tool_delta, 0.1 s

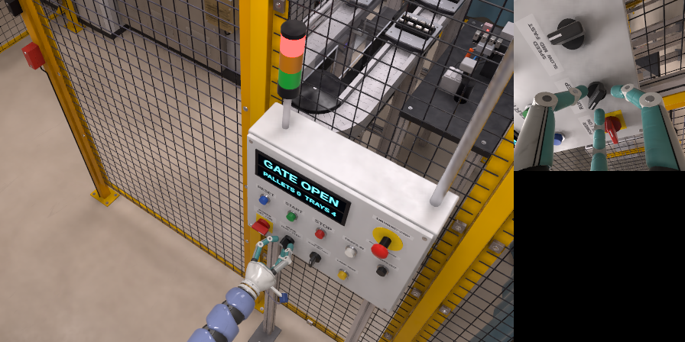R 87 1294 694, 58 0 81, -62 64 45, 40, tips 0 -28 147, 25 14 147, -24 14 147. Camera 2390, 1 80 60, 100 -1 0

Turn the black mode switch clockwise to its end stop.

R500500500500500500497t500503500i498499500m503498500
